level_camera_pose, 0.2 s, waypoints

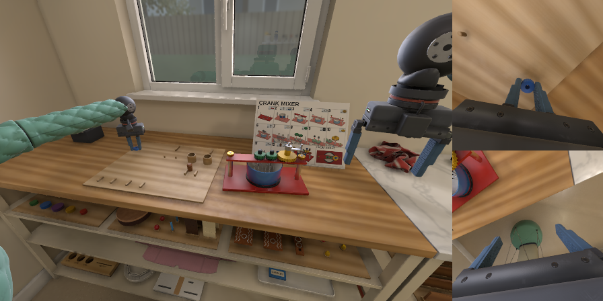R 324 200 314, 0 100 0, 93 0 -37, 110. L -451 413 793, 0 100 0, -97 0 -22, 26. Base. Camera 462, 0 48 88, 100 0 0
R581550329500600500593500463110 L387603448500600500403500478026 B500500500

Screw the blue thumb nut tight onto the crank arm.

L397601445501600500404501472022
